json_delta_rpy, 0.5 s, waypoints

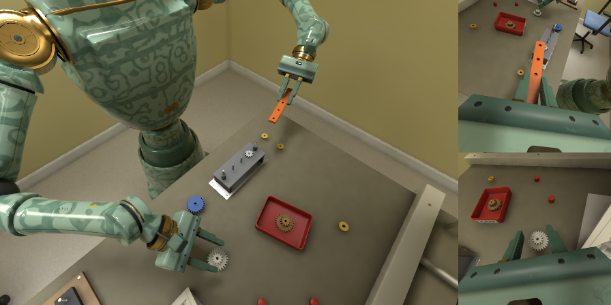R 595 -226 60, 69 38 -62, 49 -87 1, 46. L 453 233 146, 19 -74 -65, -97 -24 0, 21. Base. Camera 677 -265 588, -39 42 -82, 73 68 0

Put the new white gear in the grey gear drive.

{"right": {"position": {"x": 2.0, "y": 2.6, "z": -35.4}, "rotation": {"roll": 0.0, "pitch": 0.0, "yaw": -3.5}}, "left": {"position": {"x": 0.1, "y": 0.2, "z": -0.2}, "grip": 0.14}, "base": {"forward": -0.1, "left": 0.0, "turn_left": 0.0}}
